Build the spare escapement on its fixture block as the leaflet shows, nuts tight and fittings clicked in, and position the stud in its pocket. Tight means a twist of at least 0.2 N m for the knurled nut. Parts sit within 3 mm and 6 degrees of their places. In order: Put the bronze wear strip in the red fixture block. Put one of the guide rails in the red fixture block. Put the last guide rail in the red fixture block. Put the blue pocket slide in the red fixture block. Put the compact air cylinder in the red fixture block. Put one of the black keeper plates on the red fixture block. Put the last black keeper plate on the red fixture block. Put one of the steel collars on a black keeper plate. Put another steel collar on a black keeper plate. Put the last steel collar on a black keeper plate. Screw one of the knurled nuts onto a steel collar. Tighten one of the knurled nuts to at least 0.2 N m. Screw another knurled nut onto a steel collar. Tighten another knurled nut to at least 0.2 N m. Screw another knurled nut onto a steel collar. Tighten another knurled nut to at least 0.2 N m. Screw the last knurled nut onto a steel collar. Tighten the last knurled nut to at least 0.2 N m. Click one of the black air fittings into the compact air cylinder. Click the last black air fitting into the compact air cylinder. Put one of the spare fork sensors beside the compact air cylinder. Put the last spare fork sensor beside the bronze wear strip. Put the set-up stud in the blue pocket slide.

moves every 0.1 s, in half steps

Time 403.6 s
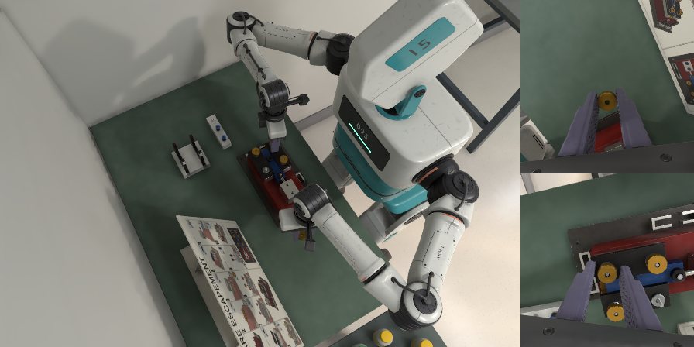C565 R501795408501600502526502404034e479743479 L522788331499600501401500484025e571726277

R500500500500400500500
R498500499500400500500
R498500499500398500500
R500500500500398500500
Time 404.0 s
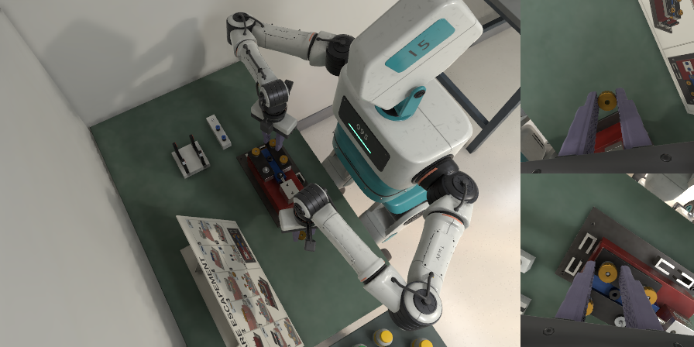C565 R502795407499600502586502450034e479744479 L522788331499600501401500484025e571726277

R502500501500400500500e501500503
R502500501500408500500
R500502500500422500500
R500502500500446500500
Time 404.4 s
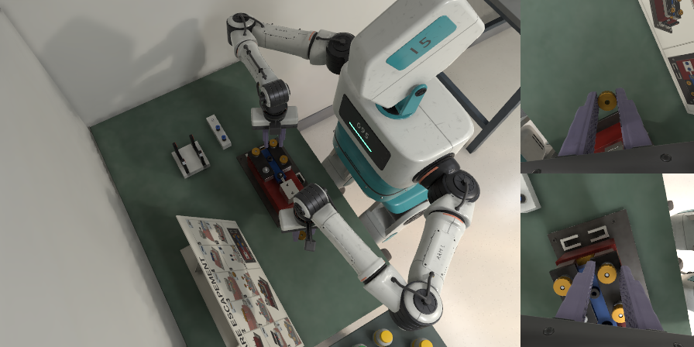C565 R504796408498600501599502512034e479744479 L522788331499600501401500484025e571725277

R498498499500476500500
hold
hold
R500500500500500500466
hold
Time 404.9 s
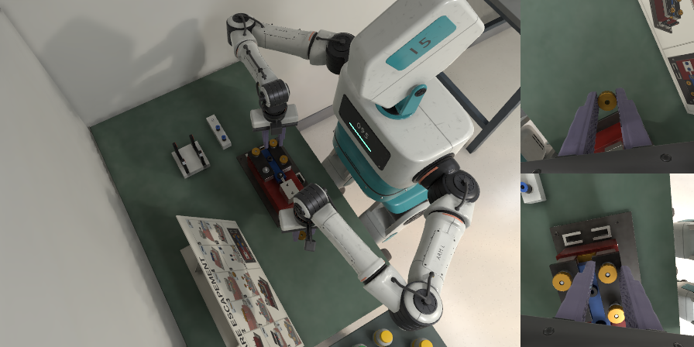C565 R504795408498600501598502518034e479744479 L522788331499600501401500484025e571725277

hold
hold
hold
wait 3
R500500500500516500500
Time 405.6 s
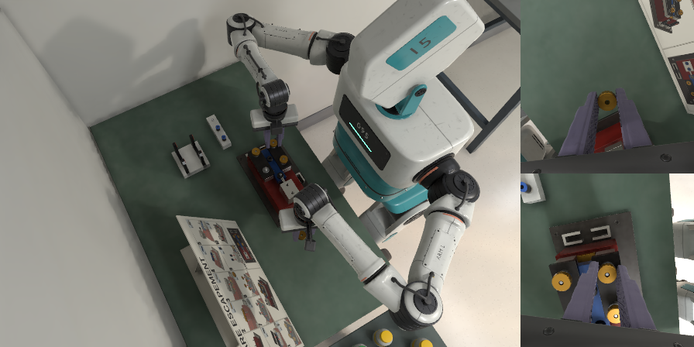C565 R504795408498600501598502518025e479744479 L522788331499600501401500484025e571725277

R500502500500534500500
R500502500500554500500
R500502500500570500500
R500502500500586500500
